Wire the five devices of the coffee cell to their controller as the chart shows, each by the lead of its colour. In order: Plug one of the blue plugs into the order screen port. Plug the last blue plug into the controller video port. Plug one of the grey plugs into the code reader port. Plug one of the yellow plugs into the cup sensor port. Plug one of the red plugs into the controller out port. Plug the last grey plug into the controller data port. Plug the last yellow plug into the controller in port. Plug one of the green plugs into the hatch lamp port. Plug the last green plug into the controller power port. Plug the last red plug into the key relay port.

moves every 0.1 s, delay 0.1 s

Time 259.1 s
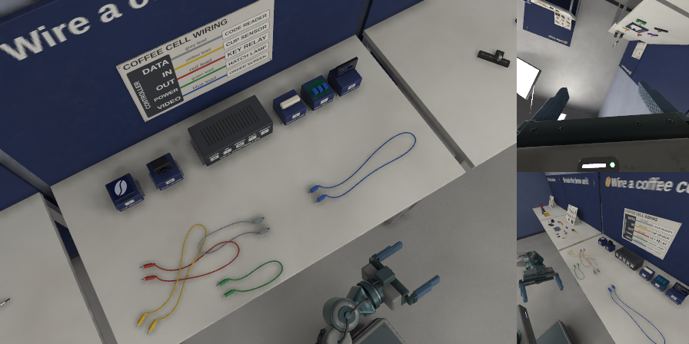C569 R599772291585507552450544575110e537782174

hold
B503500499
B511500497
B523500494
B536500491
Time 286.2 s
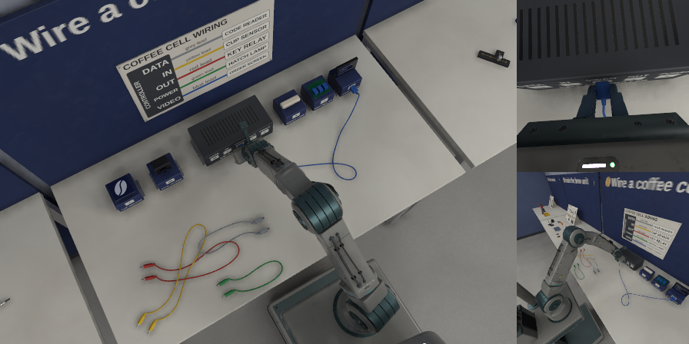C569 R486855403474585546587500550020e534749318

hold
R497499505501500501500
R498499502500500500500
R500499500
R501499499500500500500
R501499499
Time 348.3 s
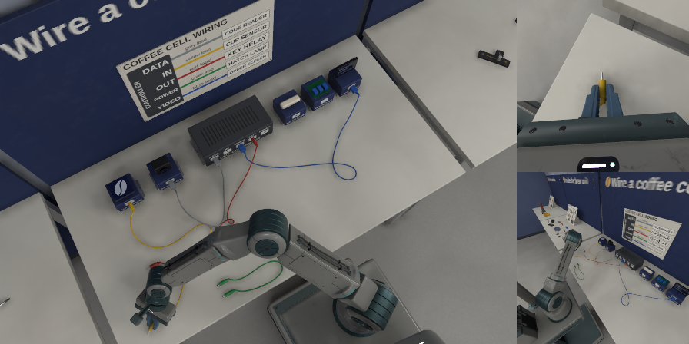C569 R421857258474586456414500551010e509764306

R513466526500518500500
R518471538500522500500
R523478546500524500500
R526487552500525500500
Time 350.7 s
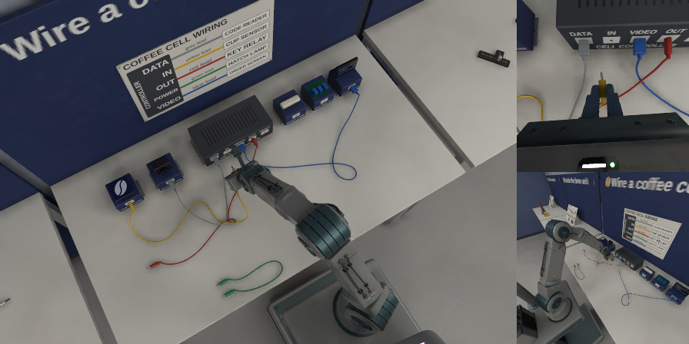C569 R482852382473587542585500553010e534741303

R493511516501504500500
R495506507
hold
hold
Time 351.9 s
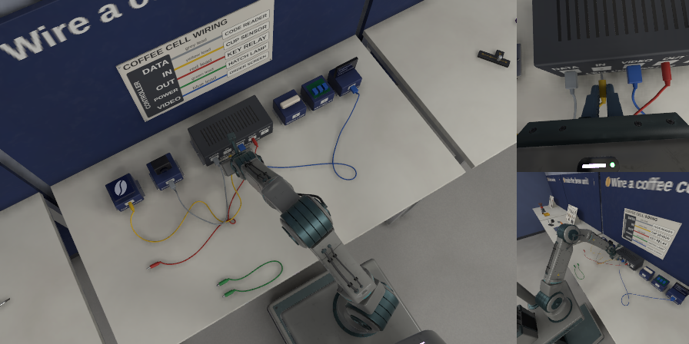C569 R478855393475586544587500550010e528747309

R497500506
R496500508
R494500510502500501500
R493501511503500502500
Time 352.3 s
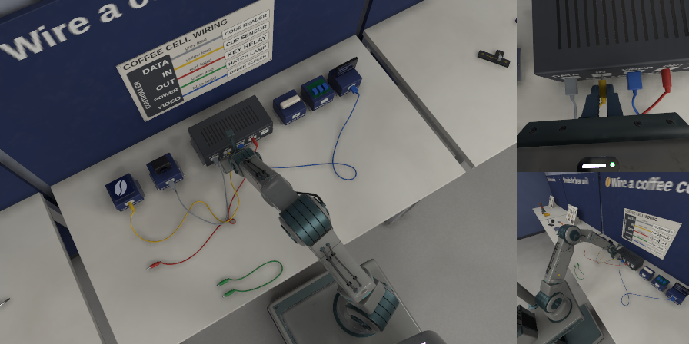C569 R476855395475586544587500550010e527749311

R494501510
R493500511
R494500509
hold
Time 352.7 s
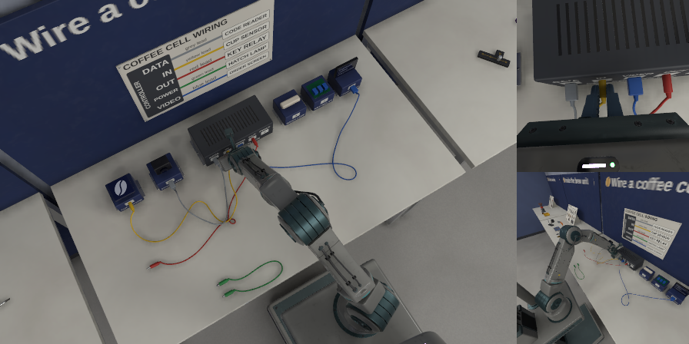C569 R476855396475586544587500550010e526750312

hold
hold
R496500506
R498500503501499501500
R499500500500500500500
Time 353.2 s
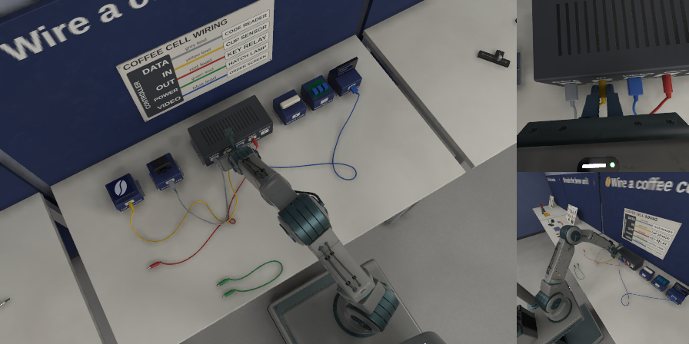C569 R476855396475586544587500550010e527750312

R500500499500500500500
R500500499500500500500
hold
hold
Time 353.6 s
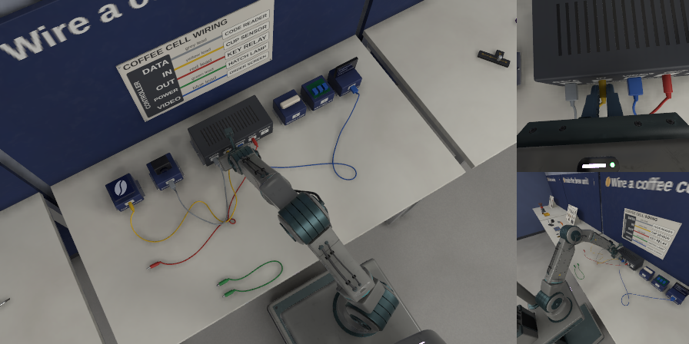C569 R476855396475586544587500550010e527749312

hold
hold
R500500499500500500513
hold
hold
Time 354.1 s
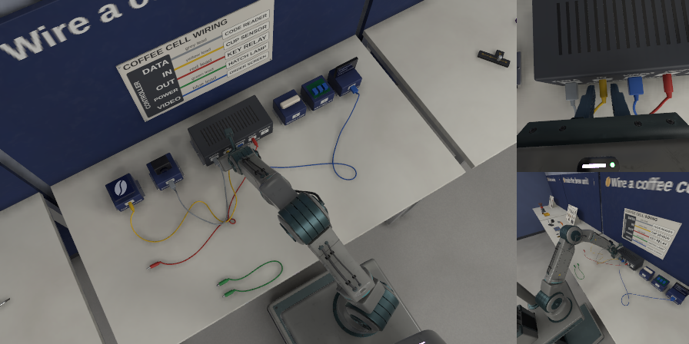C569 R476855396475586544587500550023e527749311

hold
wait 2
R504491492
R507483482500498500500
R507478468500492500500
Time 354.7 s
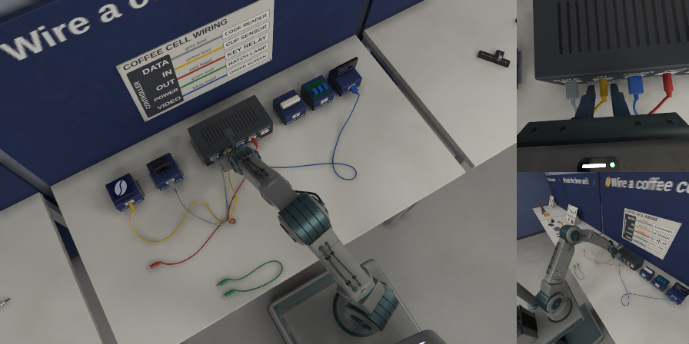C569 R477851392474586544586500551023e529746308

R505482458499485500500
R502486448499478500500
R500490441500474499500
R498494437500472499500
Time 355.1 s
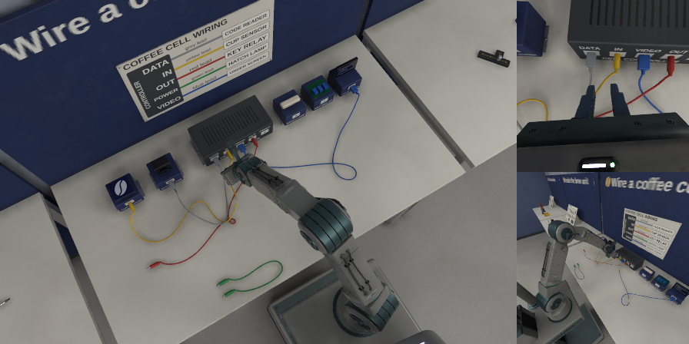C569 R478846375465587536572500569023e544736303

R497496436499471499500
R498497437499470500500
R497498437500470500500
R497499436500471500500e521495498
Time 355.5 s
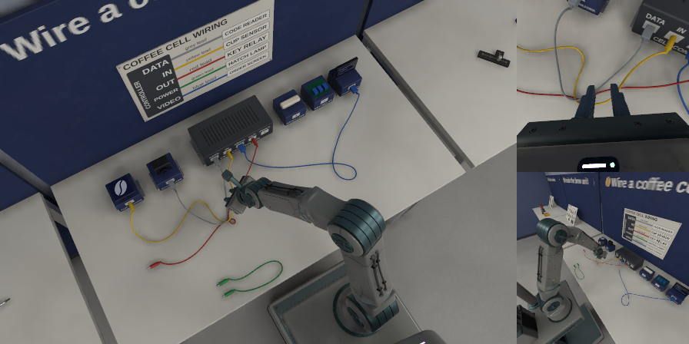C569 R477844349454587519538500593023e557731302

R496500435499471499500
R497500435499471499500
R498501436499470500500
R499504436499470500500
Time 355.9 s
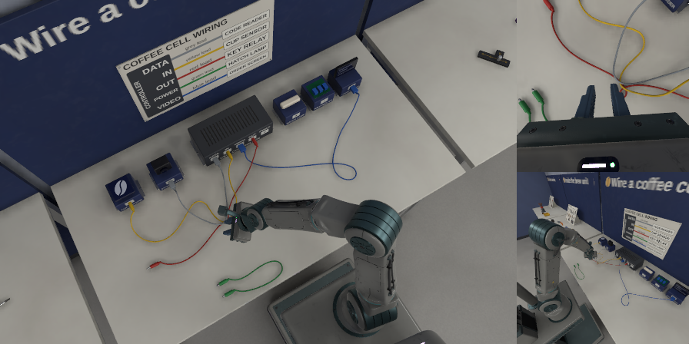C569 R476844322451587499497499600023e563730301

R499507438499471500500
R499510446499475500500
R499512457499480500500
R499512470499487500500
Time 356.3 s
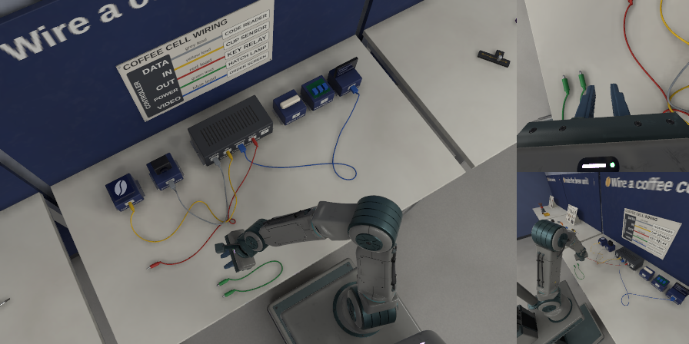C569 R475848296456587479457500590023e561732306

R500511480500493500500
R500506490
R500502497
hold
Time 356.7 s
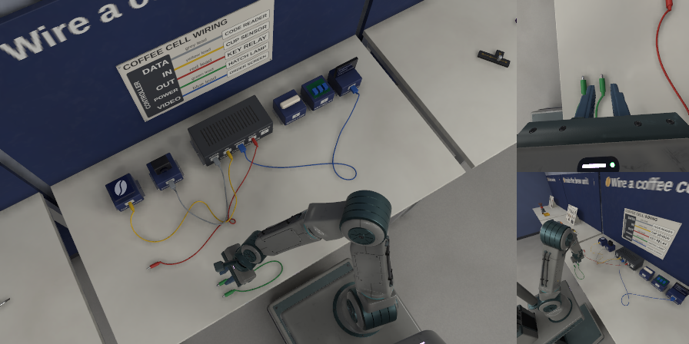C569 R475850291457587477451500587023e558733307

hold
R496512497500499500500
R493524495
R494527496499499499500
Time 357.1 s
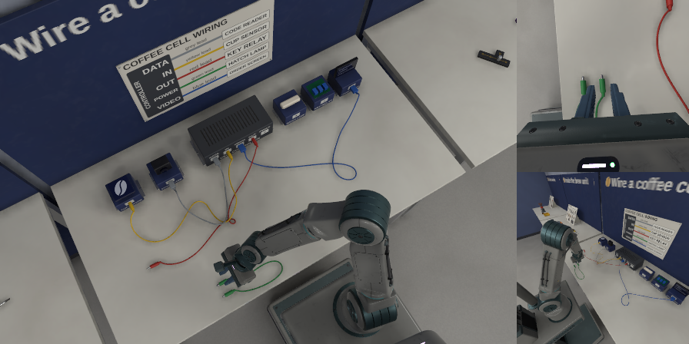C569 R474854290457587476451500587023e554736311

R499521498
R501515500500500500500
R500511500
R500506500
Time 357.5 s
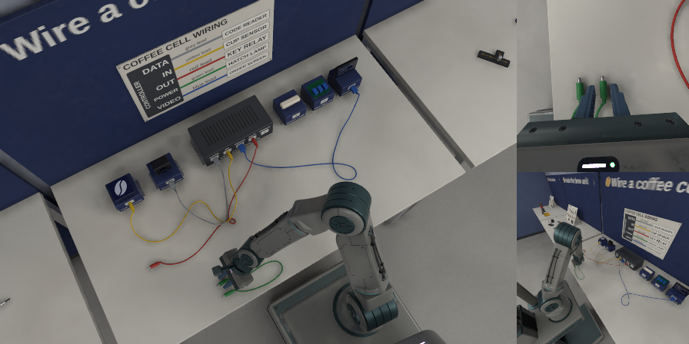C569 R473862289458587475450501587023e549740315

R500502500
hold
R500500500500500500477
hold
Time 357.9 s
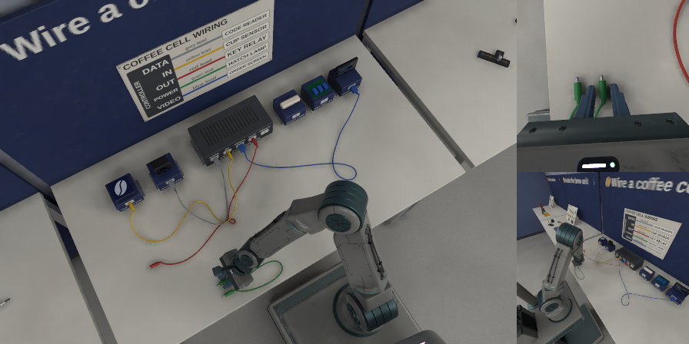C569 R473863290458587476450500587018e548740316

hold
hold
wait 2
R502488503500501500500
R504476507500504500500
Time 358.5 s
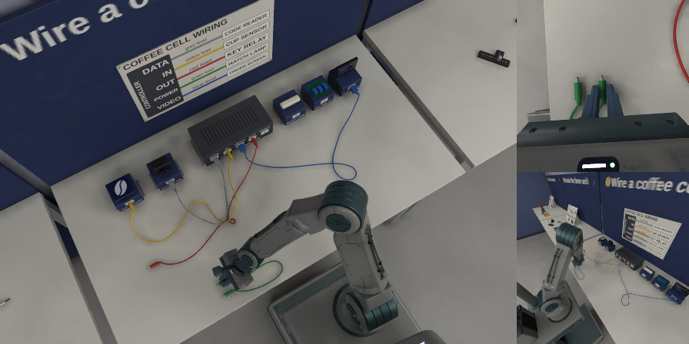C569 R473862290458587476451501587011e550739315

R510467517500509500500
R514466527500513500500
R520471540500516500500
R524479550500517500500
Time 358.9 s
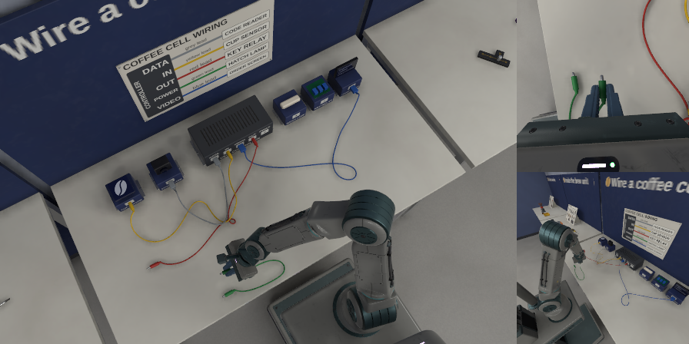C569 R479848301454587484467500594011e564731305

R527488556500518500500
R529494557500519500500
R531498556500519500500
R533500555500519499500
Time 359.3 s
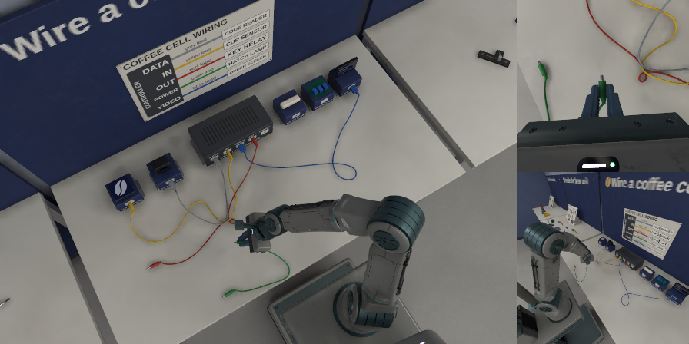C569 R491845324451587496493500600011e575729303

R534501553500519499500e512499497
R535501551501518500500e510499498
R535501552501518500500e509500502
R535501553500519500500
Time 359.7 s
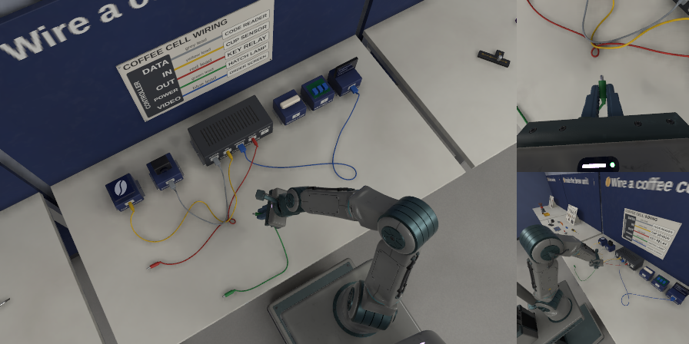C569 R506845345452587509519500598011e580729303

R534501553500519499500
R533501554500519499500
R532501554500518500500
R533501554500519500500
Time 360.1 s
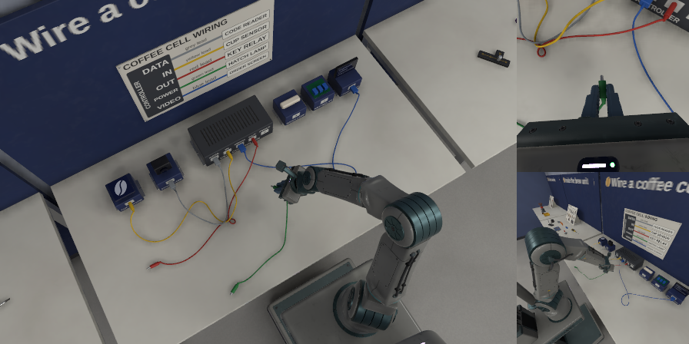C569 R520846368457588521545501589011e582731307

R534501554501519499500
R532501553501519499500
R531502554500519500500
R530503555500519500500
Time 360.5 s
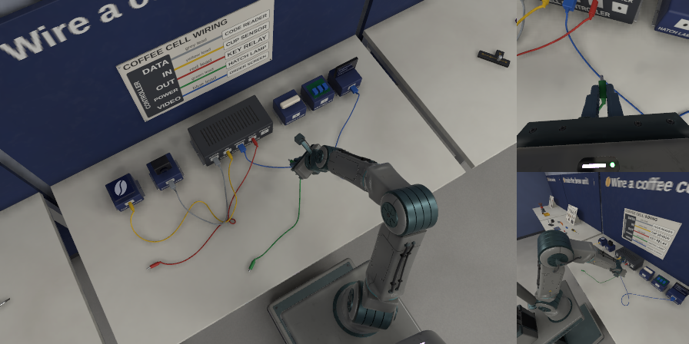C569 R533846390464588532567501574011e582734314

R526506557500518500500
R520509556501518500500
R511513549501515499500
R502514539501511499500
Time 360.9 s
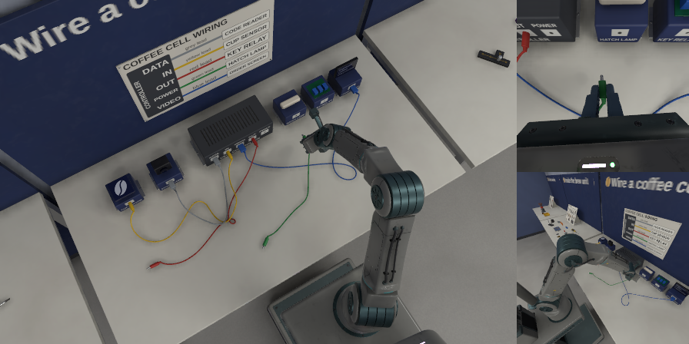C569 R543850413473588539583501555011e576741325

R495513527500506500500
R493510518500503500500
R495506508
hold
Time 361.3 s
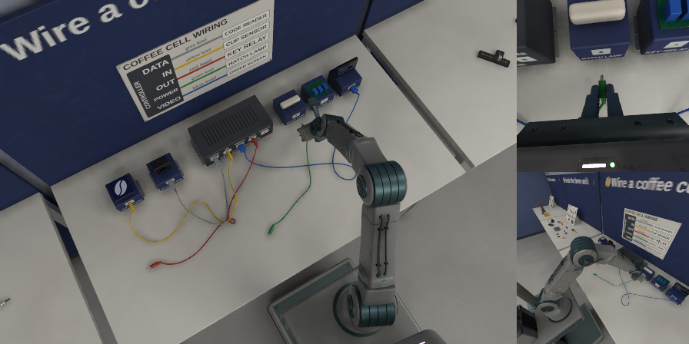C569 R541855421476588541587500550011e572746332

hold
hold
R497500507501500500500
R494500515
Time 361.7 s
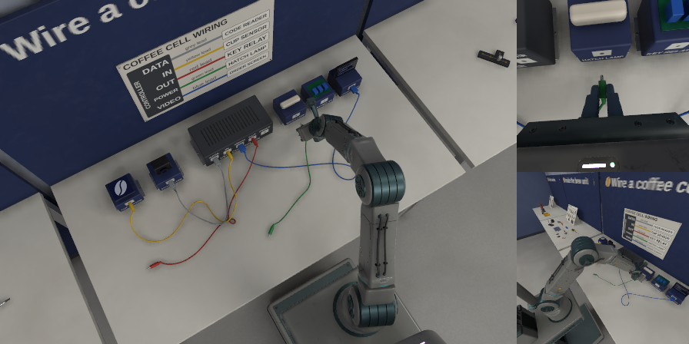C569 R540855422476588542587500550011e571746332

R492501517
R492500514
R494499509501500501500
R496499506
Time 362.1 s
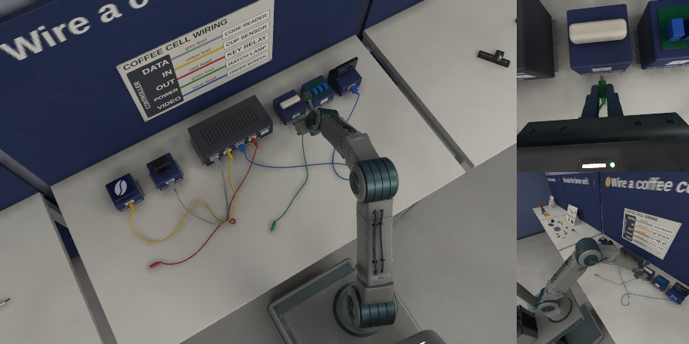C569 R537855428476588542587500550011e569750336

R498500505
R497500505
R497500506501500500500
R495500507502500501500
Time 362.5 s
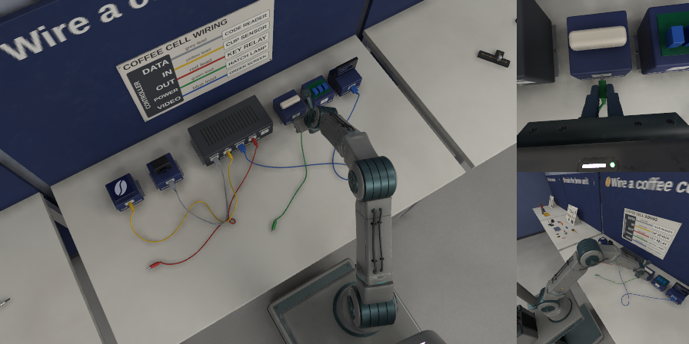C569 R536855430476587542587500550011e568751337

R495500508503500502500
R494500509
R494500510
R494499510
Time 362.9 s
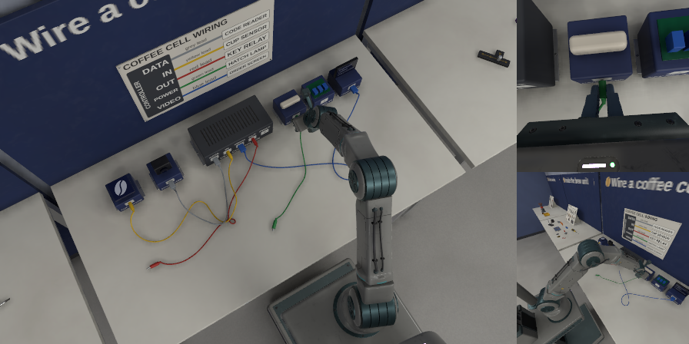C569 R536855431475587543587500550011e569752338

hold
R495499508503500501500
hold
hold
R496499505502500500500
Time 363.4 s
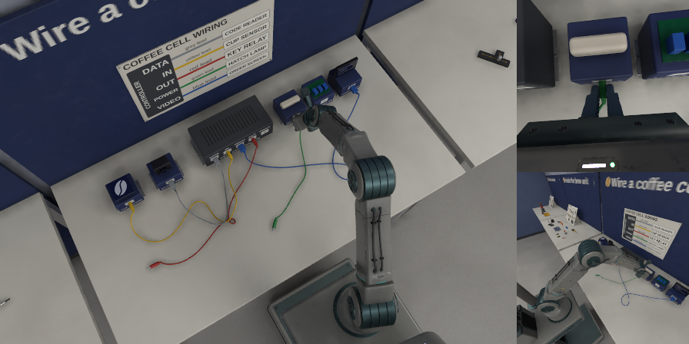C569 R536855431475587543587500550011e568752338

R498499503501500500500
R499499500500500500500
R500499499
R500499498500500500500
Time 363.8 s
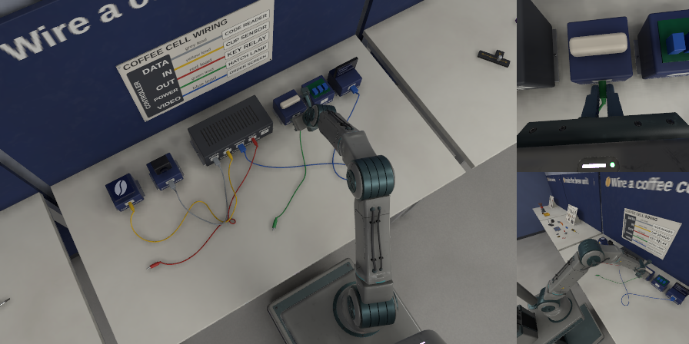C569 R536855431476587542587500550011e568752337

hold
hold
R500499499499500500512
hold
R500500499
